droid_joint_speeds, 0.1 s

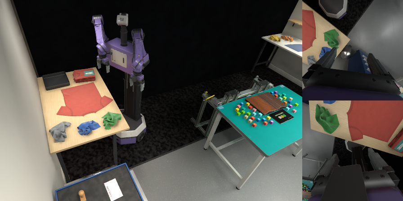R joints 168 -1 47 105 13 -78 72, 360 22 1217, 0 0 -100, 0 -100 0, 94. L joints 169 -7 -36 106 37 -83 -15, 405 428 1243, 0 0 -100, 0 100 0, 94. Torso joints 840. Base. Camera 1455 1183 2219, -66 -38 -65, -56 82 8

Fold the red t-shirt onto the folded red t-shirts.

[-0.04, -0.03, -0.01, -0.05, 0.00, -0.01, 0.00, 0.00, -0.04, 0.03, 0.00, -0.04, 0.00, 0.00, 0.00, 0.00, 0.000, 0.029, -0.001, -0.61]
